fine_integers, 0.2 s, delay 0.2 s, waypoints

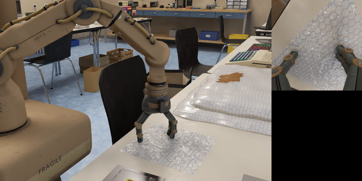R 331 267 753, 1 0 -100, 67 74 1, 77, tips 0 -46 122, 10 45 123, -10 45 123. Camera 622 -366 1122, -46 83 -32, 87 49 0
33135,26705,75334,11293,29254,81,7662,0,-4565,12213,967,4541,12308,-967,4535,12313

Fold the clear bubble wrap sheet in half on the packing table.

28141,26614,75231,10893,29435,-43,7290,0,-4137,12216,967,4338,12330,-967,4312,12337
